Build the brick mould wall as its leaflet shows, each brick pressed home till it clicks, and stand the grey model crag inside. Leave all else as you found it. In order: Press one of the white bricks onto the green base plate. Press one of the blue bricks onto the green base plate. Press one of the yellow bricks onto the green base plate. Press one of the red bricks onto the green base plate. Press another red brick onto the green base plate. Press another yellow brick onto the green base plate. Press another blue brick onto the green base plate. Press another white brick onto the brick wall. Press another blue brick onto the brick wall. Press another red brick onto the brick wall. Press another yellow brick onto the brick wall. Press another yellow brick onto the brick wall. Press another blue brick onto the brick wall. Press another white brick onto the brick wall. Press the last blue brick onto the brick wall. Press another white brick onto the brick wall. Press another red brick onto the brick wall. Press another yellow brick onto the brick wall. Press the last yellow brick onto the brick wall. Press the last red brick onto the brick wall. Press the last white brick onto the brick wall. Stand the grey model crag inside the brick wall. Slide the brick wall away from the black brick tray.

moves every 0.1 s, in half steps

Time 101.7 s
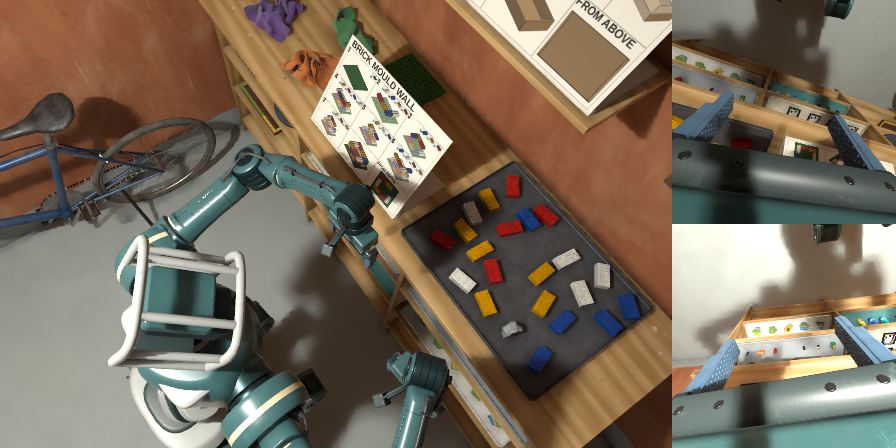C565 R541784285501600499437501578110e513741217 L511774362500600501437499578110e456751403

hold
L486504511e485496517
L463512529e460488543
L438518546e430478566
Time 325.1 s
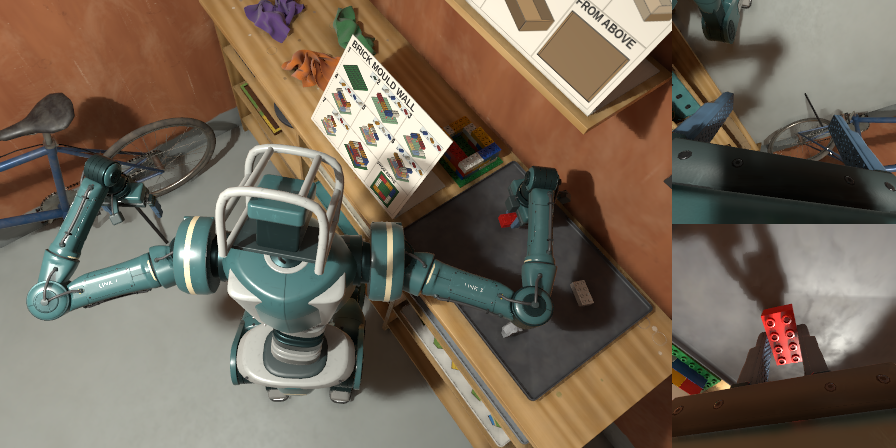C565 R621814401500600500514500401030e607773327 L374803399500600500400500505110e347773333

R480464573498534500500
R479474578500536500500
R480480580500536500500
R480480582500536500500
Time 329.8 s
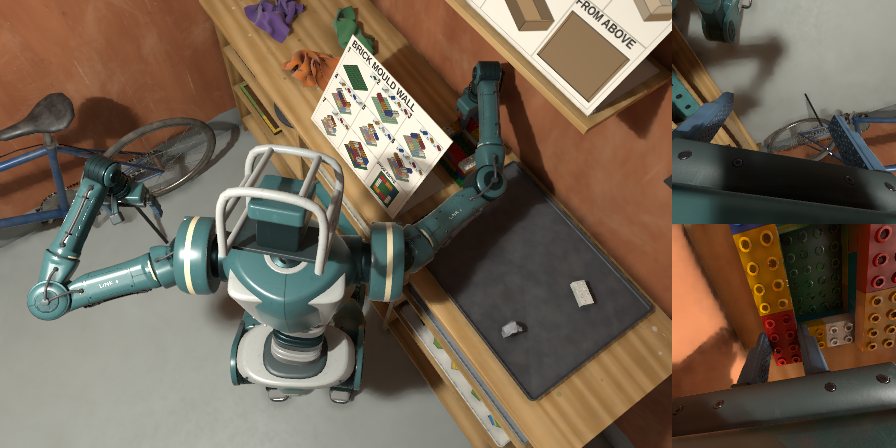C565 R600814478501600500415501447030e593777405 L374803399500600500400500505110e347774334

R500502500498500500515
hold
hold
hold
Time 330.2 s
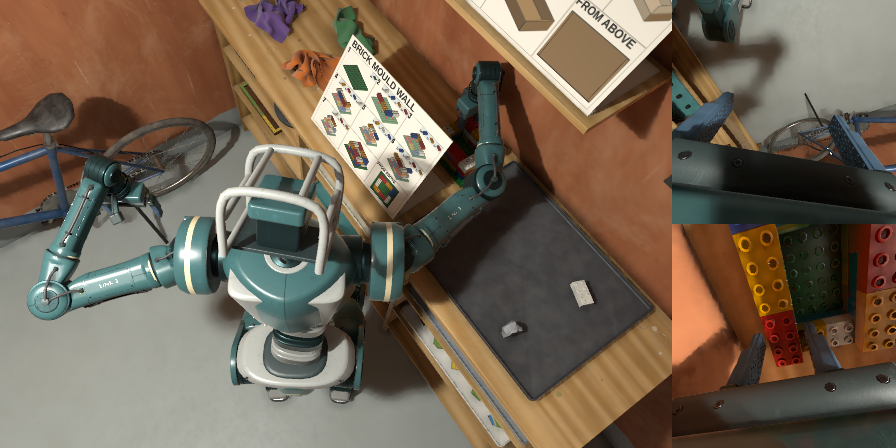C565 R600815478501600500415501447045e593777405 L374802399500600500400500505110e347774334

R502484498
R503456495
R511444475
R527454441500504500500e538486447
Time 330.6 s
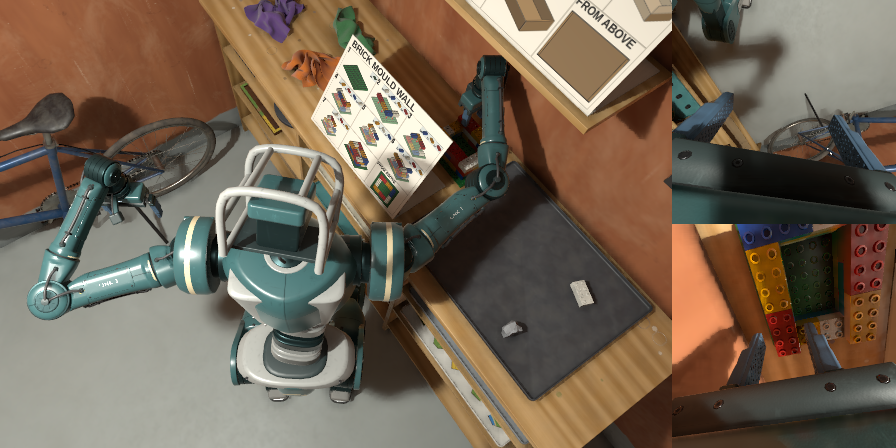C565 R602806475501600500415501448045e594774404 L373803399500600500400500505110e347774334

R543476412500508500500e558496415
R549494400500510500500
R550502396498510500500
R550506394498508502500
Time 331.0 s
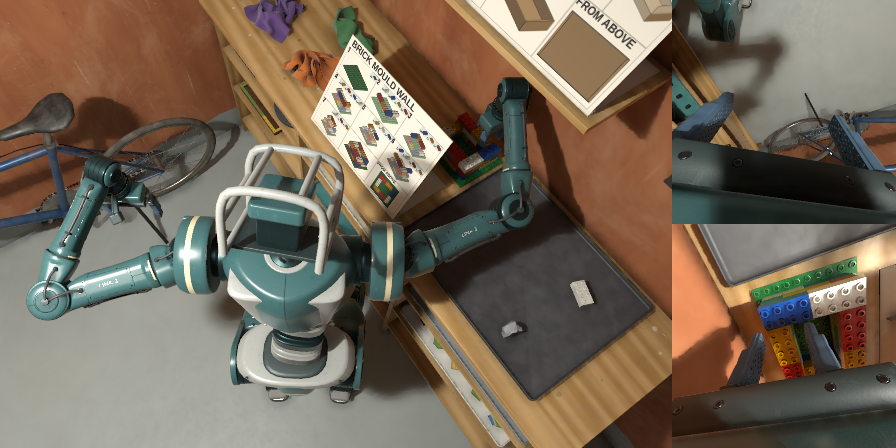C565 R612805454502600500411501454045e606774385 L374803399500600500400500505110e347773333

R548506396500508502500
R550506396500510500500
R549506398498508500500
R551506398498508502500
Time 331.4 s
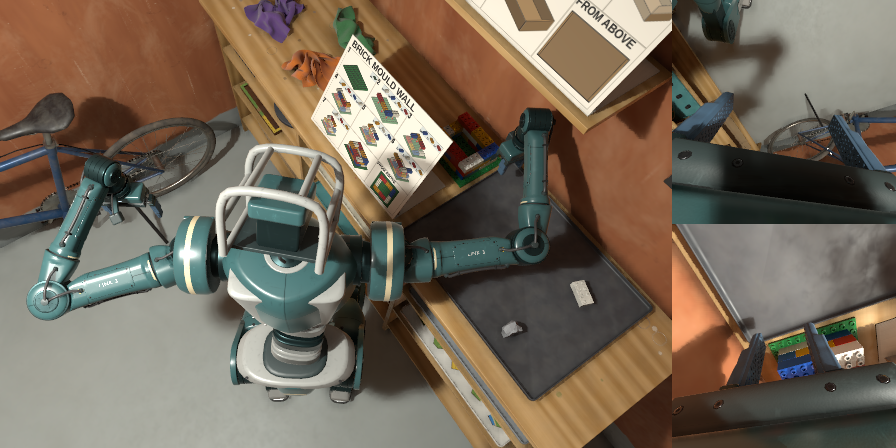C565 R623806432501600500409501459045e611774363 L374803399500600500400500505110e347773333

R551506398498508502500
R551506398500510500500
R551506398500510500500e492494412
R550506396500508500500e487500417
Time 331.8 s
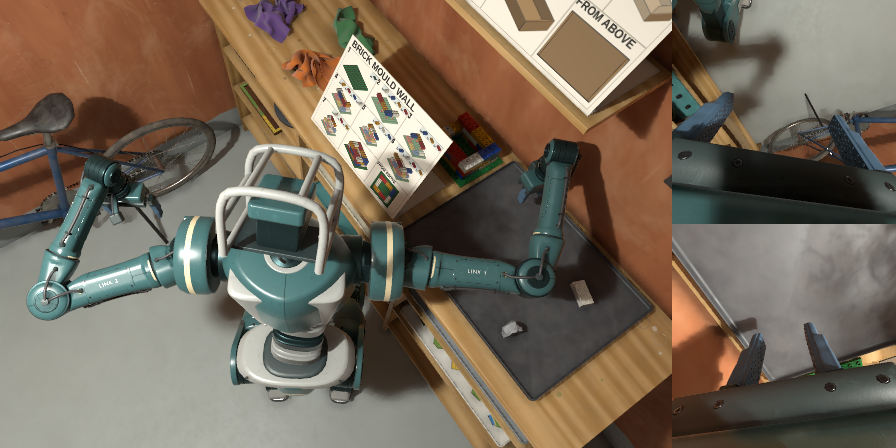C565 R634807410500600500406501465045e611772343 L374803399500600500400500505110e347774333

R551506398500508500500
R551506398498508500500
R551506398498508500500
R551506398500510500500
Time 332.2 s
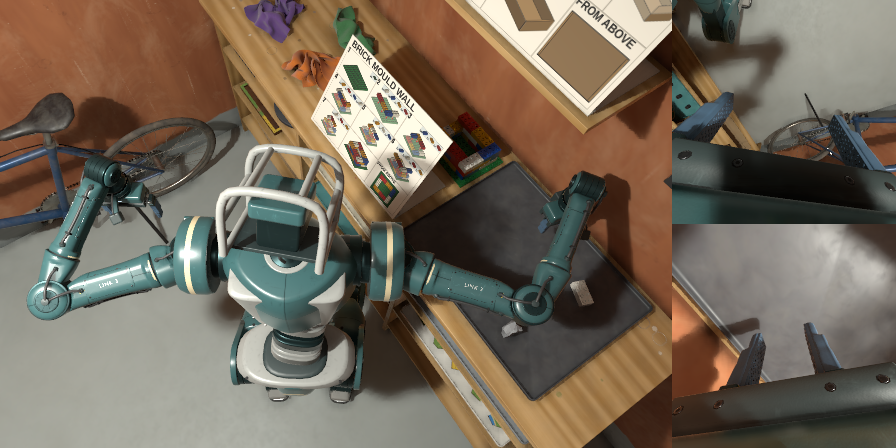C565 R645809388500600500404500471045e607772328 L374803399500600500400500505110e347774333

R550504396500510500500
R550504396500508500500e476502452
R549506400500508498500e480504461 Le500498498
R549508400498508498500e481502467
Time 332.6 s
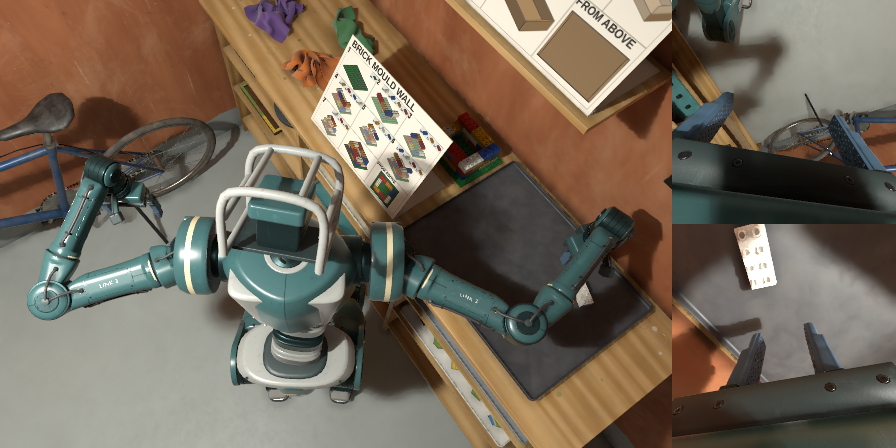C565 R655810367500600501403500477045e602772317 L374802399500600500400500505110e347774334

R542512416498508498500
R533522434
R521520461500502500500
R509510482
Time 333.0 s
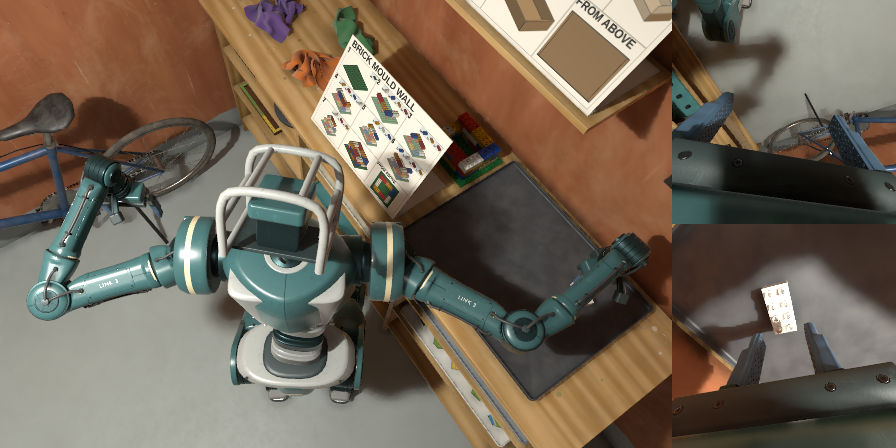C565 R661814355499600500402500480045e600772313 L374802399500600500400500505110e347774333

hold
hold
R500500500
R502510491
R504526479
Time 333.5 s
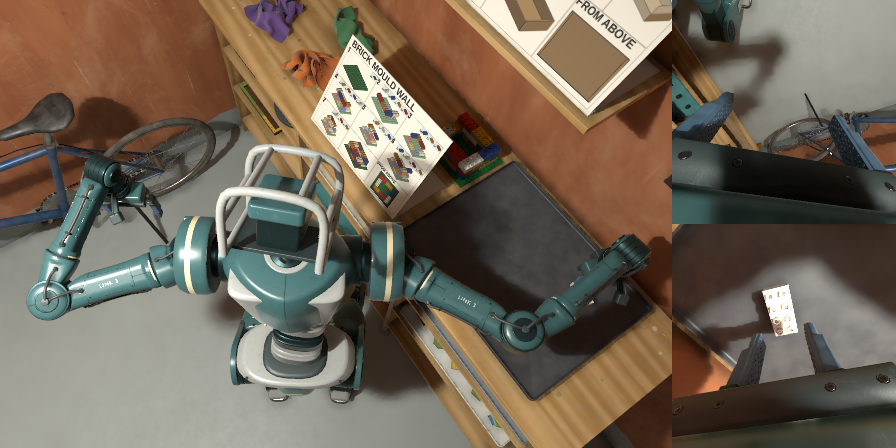C565 R661814354500600500402500480045e599772313 L374803399500600500400500505110e347774333

R503540477
R501546485500502500500
R501540496
R500524500
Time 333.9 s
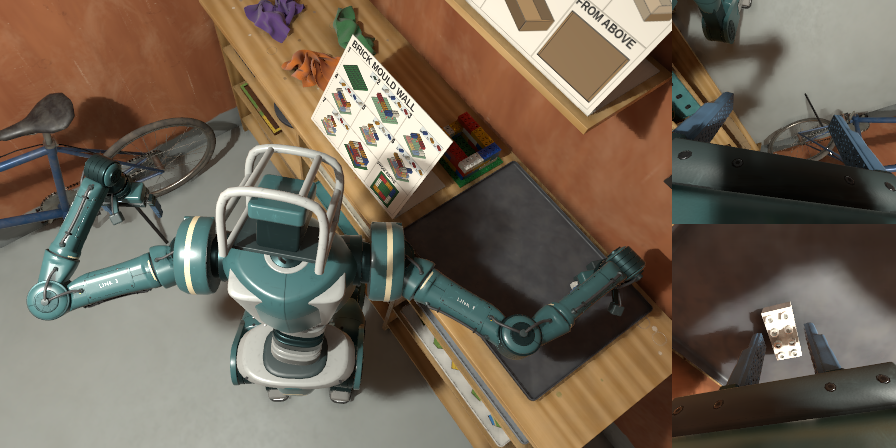C565 R662823351500600500402500481045e598774311 L374803399500600500400500505110e347774333

R500512500
R500504500
hold
R500500500500500500477
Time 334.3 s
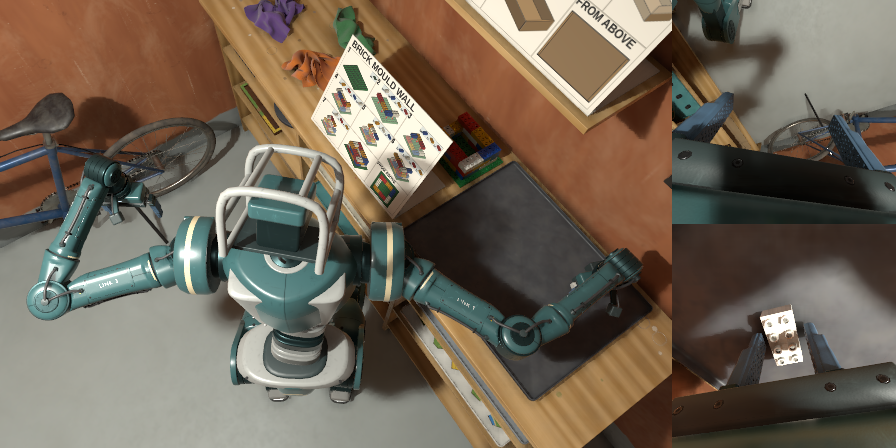C565 R662825351500600500402500481045e598775311 L374803399500600500400500505110e347774333

hold
hold
hold
hold
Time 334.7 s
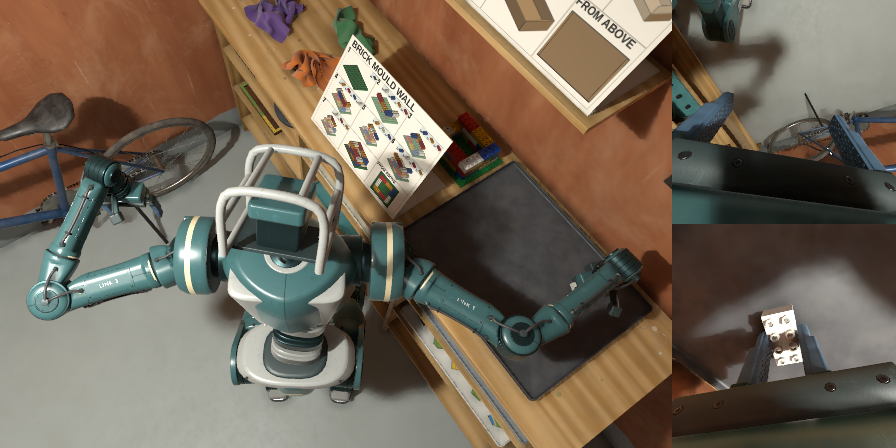C565 R662825351500600500402500481030e598775311 L374803399500600500400500505110e347774333

hold
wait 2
R499468504
R495440513
R476438542500510500500
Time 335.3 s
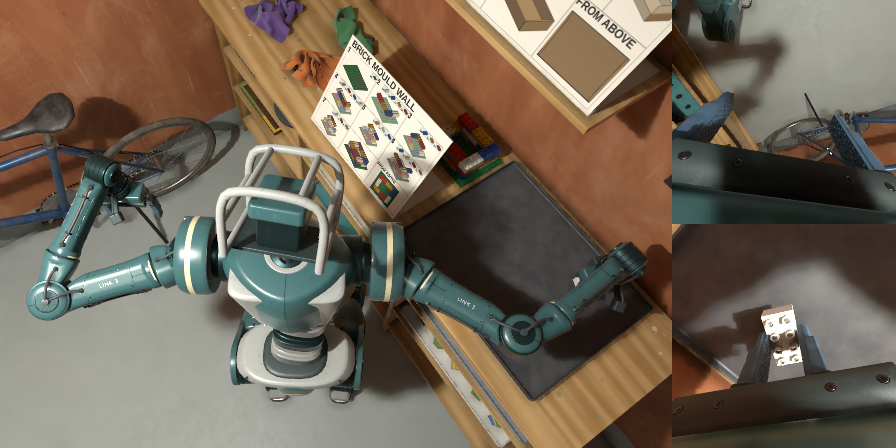C565 R661817353500600500402500482030e598773311 L374803399500600500400500505110e347773333

R459456570500520500500
R447472588500526502500
R443484593500526502500e515508523
R442488597500528502500e516496527
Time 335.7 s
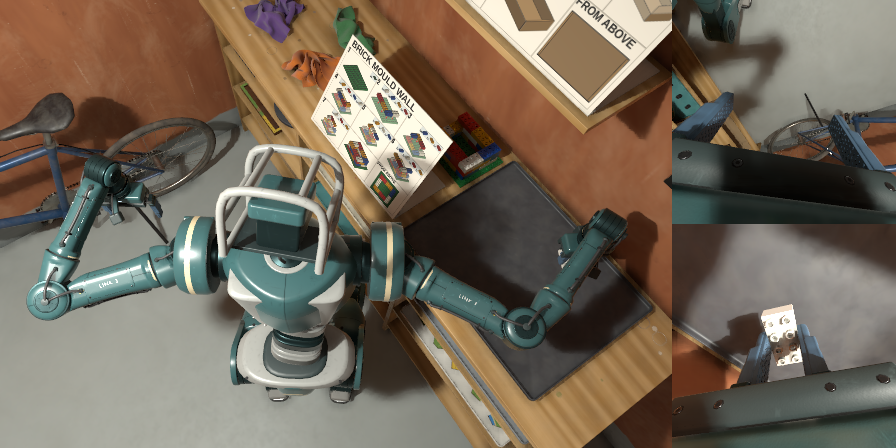C565 R650811371500600500400500500030e601772315 L374802399500600500400500505110e347773333

R444488597502528502500e520482537
R442490597500528502500
R442490597500528502500
R442488597500528502500
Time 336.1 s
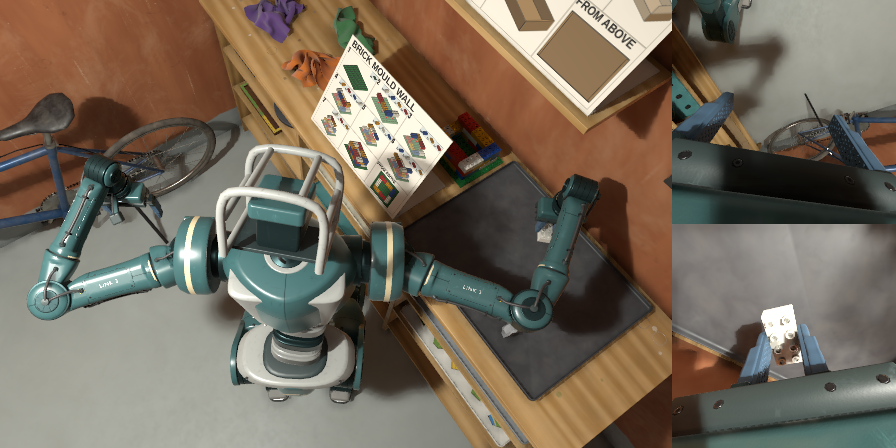C565 R638809392500600500402500521030e605770324 L374803399500600500400500505110e347774333

R442490596500528502500
R442490596500526500500
R444490595500526500500
R444490597502528500500
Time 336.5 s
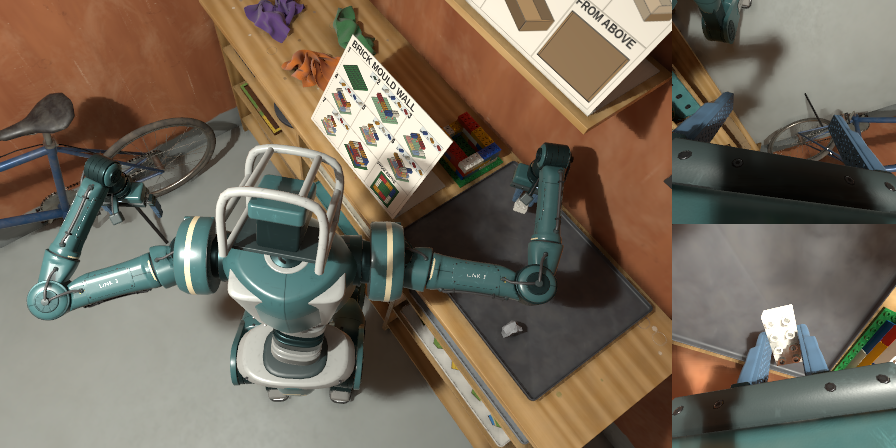C565 R626806412500600499408501539030e610771339 L374803399500600500400500505110e347774333

R444490597500528502500
R444490597500528502500
R444492595500528500500
R442492596500528500500e496512599
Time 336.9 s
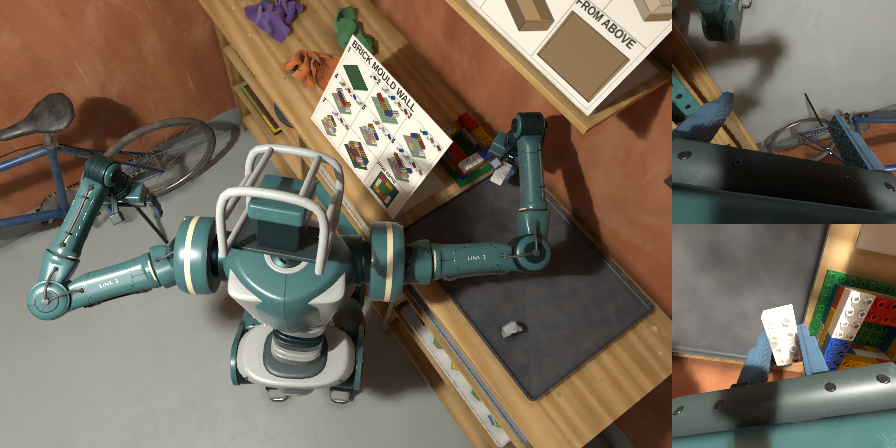C565 R615804430500600499417500556030e612775359 L374803399500600500400500505110e347774333

R444492595500526500500e487504597 Le503494495
R444492597502526500500e481502598
R444494597502526500500e475504599
R444496595500528500500e467502597
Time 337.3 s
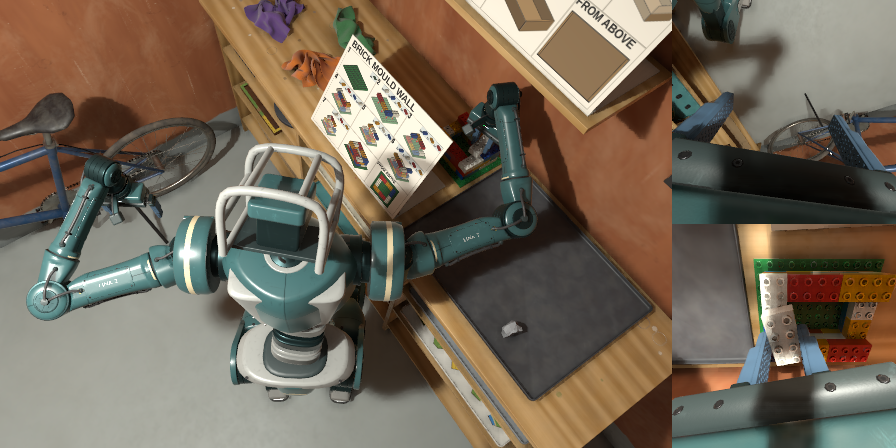C565 R601803453500600499431500573030e607776381 L374803399500600500400500505110e347773333

R446496595500528500500e460498596
R445498593502526500500e451496588
R450504586502522500500e450494575
R464512564502516500500
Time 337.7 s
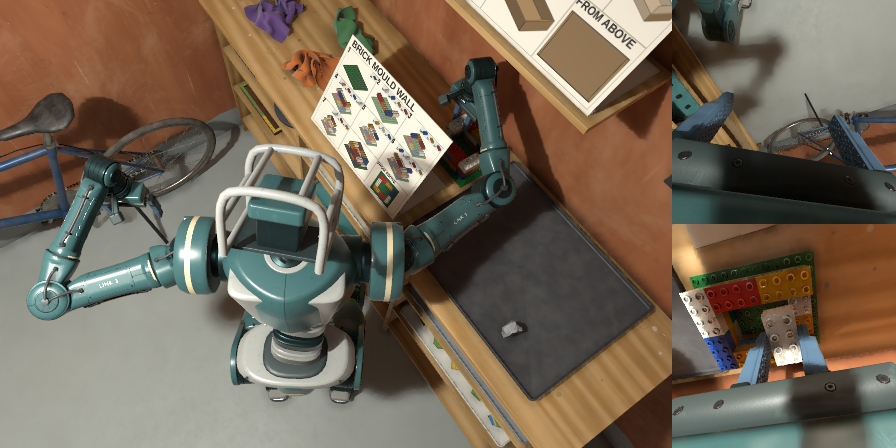C565 R590803472500600499446500584030e598775400 L374803399500600500400500505110e347774333

R476520542502510500500
R488516521
R496510509
R500504502500500500500
